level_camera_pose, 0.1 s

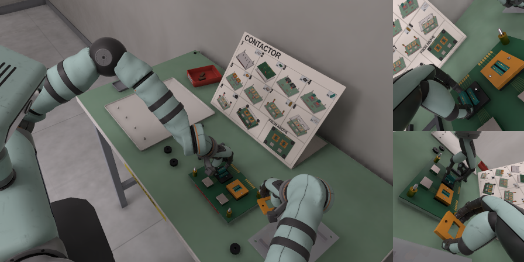R 194 708 441, 0 100 0, -28 0 96, 38, tips 12 14 104, 18 64 105, 4 65 106. L 76 742 584, -1 100 0, -82 -1 -57, 15, tips 13 -20 104, 13 -57 105, 6 -38 52. Base. Camera 1647, 0 70 71, 100 0 0
R548677360500600500472500596038t500500500i500500500m500500500 L519685396499600500418499443015t500500500i500500500m500500500 B500500500

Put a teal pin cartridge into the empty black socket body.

R548677360500600500472500596023t502528492i500481496m499489497 L519686396500600500418499443000t501488497i501511497
